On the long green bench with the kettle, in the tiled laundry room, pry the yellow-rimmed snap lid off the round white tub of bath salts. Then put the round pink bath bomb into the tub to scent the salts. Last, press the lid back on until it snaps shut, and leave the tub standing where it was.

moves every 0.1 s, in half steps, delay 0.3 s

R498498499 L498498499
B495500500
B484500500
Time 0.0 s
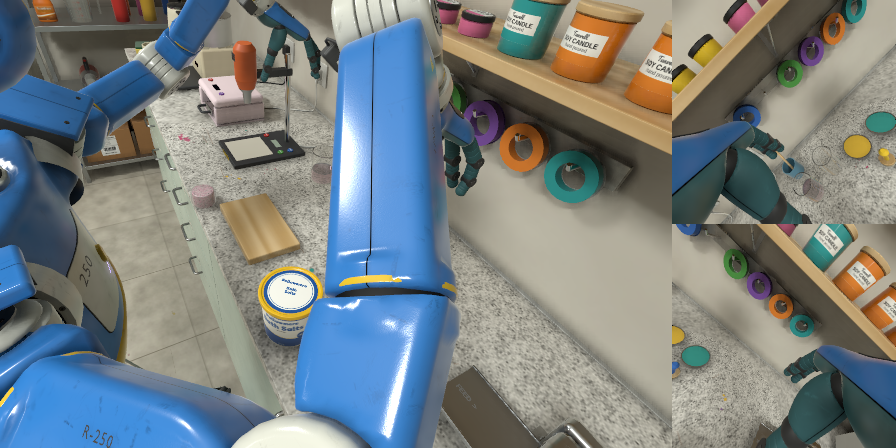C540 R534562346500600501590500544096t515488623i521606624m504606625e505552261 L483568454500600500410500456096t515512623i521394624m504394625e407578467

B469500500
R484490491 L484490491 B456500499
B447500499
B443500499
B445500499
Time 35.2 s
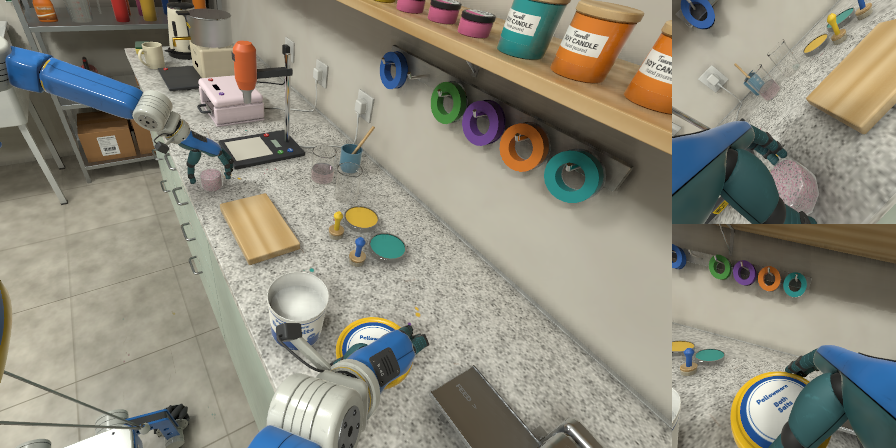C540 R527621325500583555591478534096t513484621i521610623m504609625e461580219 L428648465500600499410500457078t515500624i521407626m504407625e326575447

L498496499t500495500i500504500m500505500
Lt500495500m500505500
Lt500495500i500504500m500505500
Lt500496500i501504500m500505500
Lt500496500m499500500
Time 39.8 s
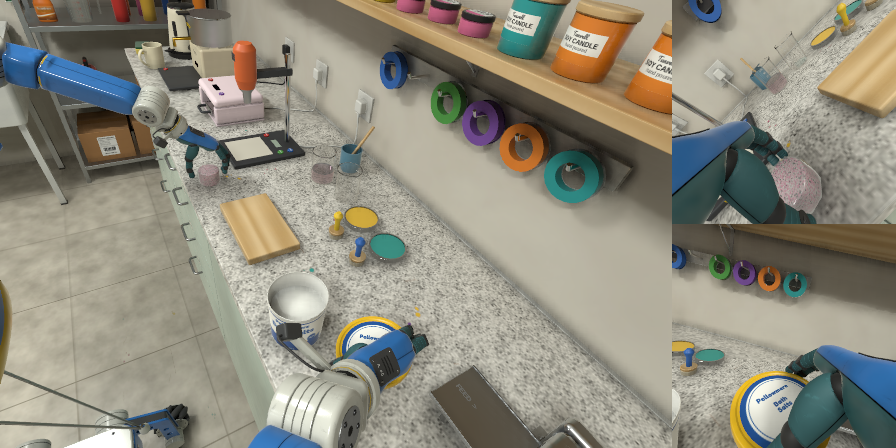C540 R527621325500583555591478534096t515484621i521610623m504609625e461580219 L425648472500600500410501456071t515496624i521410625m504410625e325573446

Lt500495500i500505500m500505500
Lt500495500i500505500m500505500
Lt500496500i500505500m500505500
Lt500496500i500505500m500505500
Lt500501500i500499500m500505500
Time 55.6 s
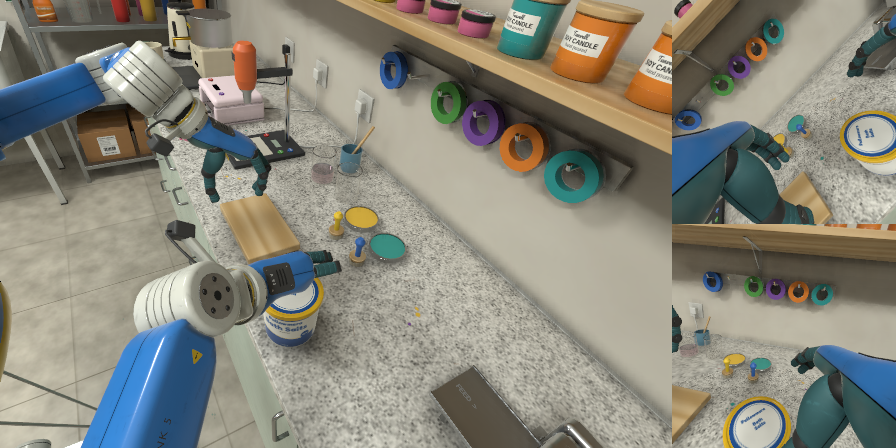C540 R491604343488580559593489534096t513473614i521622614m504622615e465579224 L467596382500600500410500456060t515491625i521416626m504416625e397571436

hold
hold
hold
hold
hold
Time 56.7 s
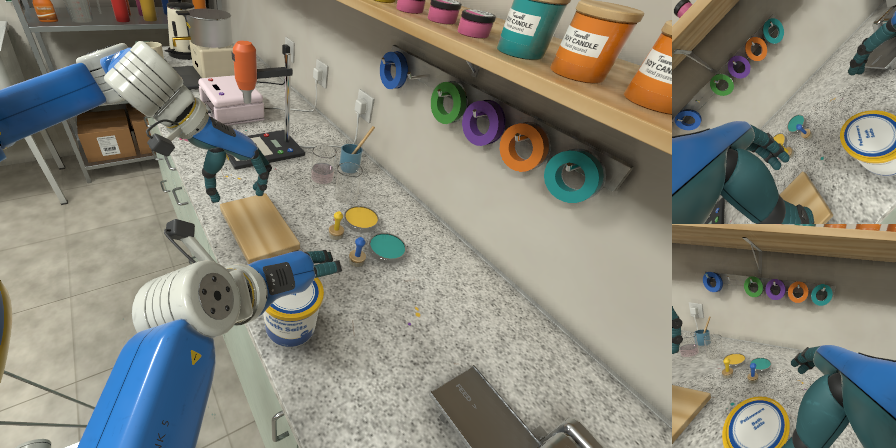C540 R491604343488580559593489534096t513473614i521622614m504622615e464578224 L467596382500600500410500456060t515491625i521416626m504416625e397571436

done
